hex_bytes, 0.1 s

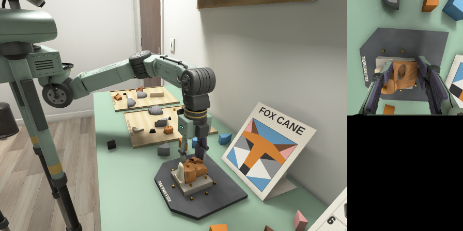R 66 389 484, 0 100 0, 88 0 48, 51. Base. Camera 1311, 1 45 89, 100 -2 0

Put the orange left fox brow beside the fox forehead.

8007FF811800800800A33800800800
